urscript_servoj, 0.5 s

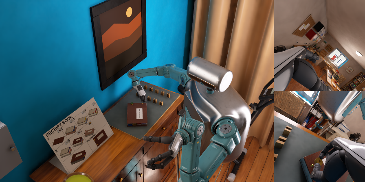R joints 5 72 -7 71 104 -102 -123, 270 -536 74, 0 0 -100, -31 95 0, 7, tips 18 31 106, 18 62 108, 6 45 62. L joints 65 32 1 128 -1 -105 102, 465 407 611, 99 -11 0, -11 -99 0, 96, tips 15 12 123, 21 -106 124, 4 -106 125. Torso joints 513. Base. Camera 621 1024 1339, -16 -79 -59, -97 22 -3
servoj([0.0798, 1.2560, -0.1172, 1.2367, 1.8201, -1.7877, -2.1499]) # right
rq_move(236) # right
set_thumb([0.018, 0.031, 0.106]) # right
set_index([0.018, 0.062, 0.108]) # right
set_middle([0.006, 0.045, 0.062]) # right
servoj([1.1329, 0.5527, 0.0220, 2.2316, -0.0175, -1.8400, 1.7822]) # left
rq_move(0) # left
set_thumb([0.015, 0.012, 0.123]) # left
set_index([0.021, -0.106, 0.124]) # left
set_middle([0.004, -0.106, 0.125]) # left
set_torso([0.513])
set_base([0.000, 0.000, 0.0000])

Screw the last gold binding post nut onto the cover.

servoj([0.1098, 1.2169, -0.1454, 1.2027, 1.7817, -1.7797, -2.1695]) # right
rq_move(255) # right
set_thumb([0.018, 0.035, 0.104]) # right
set_index([0.019, 0.056, 0.105]) # right
set_middle([0.006, 0.044, 0.063]) # right
set_base([0.000, 0.000, 0.0003])
